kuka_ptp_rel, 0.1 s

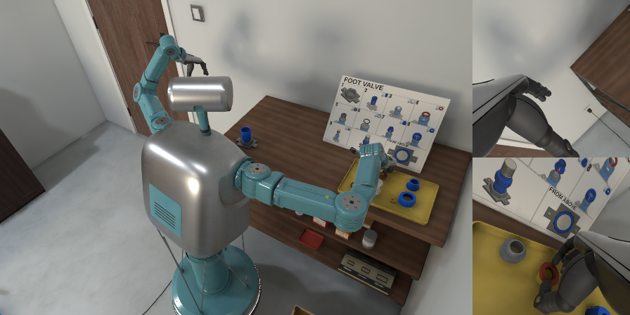R joints 97 82 -81 100 -118 61 -134, 570 -507 15, 3 -1 -100, 93 -37 3, 20, tips 17 22 107, 17 70 108, 6 44 66. L joints 105 70 -31 116 89 -115 39, 440 368 261, 0 0 -100, -100 0 0, 96, tips 15 12 123, 21 -106 124, 4 -106 125. Torso joints 155. Base. Camera -436 -739 999, 51 54 -67, 66 -75 -10

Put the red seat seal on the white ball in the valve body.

R: PTP_REL {A1 0.76, A2 -0.11, A3 0.87, A4 -0.27, A5 0.78, A6 1.34, A7 -0.95}
R: GRIP(5.5)
